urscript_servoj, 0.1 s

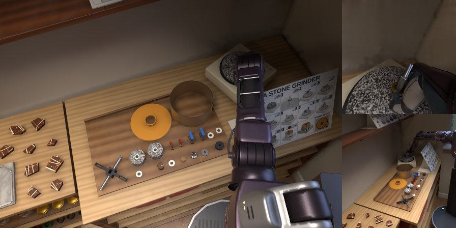R joints -2 89 -105 55 138 16 90, 28 -771 111, 35 -22 -91, -49 -87 2, 15, tips 14 20 91, 15 57 92, 6 37 53, -8 36 47, -19 36 43. Torso joints 783. Base. Camera 205 74 1156, 11 -46 -88, -99 -11 -7
servoj([-0.0274, 1.5535, -1.8320, 0.9649, 2.4057, 0.2759, 1.5732])
rq_move(209)
set_thumb([0.014, 0.020, 0.091])
set_index([0.015, 0.057, 0.092])
set_middle([0.006, 0.037, 0.053])
set_ring([-0.008, 0.036, 0.047])
set_little([-0.019, 0.036, 0.043])
set_torso([0.783])
set_base([0.000, 0.000, 0.0000])

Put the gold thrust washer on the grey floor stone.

servoj([-0.0333, 1.5324, -1.8334, 0.9376, 2.3955, 0.2729, 1.5929])
rq_move(253)
set_thumb([0.014, 0.024, 0.089])
set_index([0.015, 0.050, 0.088])
set_middle([0.006, 0.038, 0.052])
set_ring([-0.008, 0.036, 0.046])
set_little([-0.018, 0.036, 0.043])
set_base([0.000, 0.000, 0.0003])
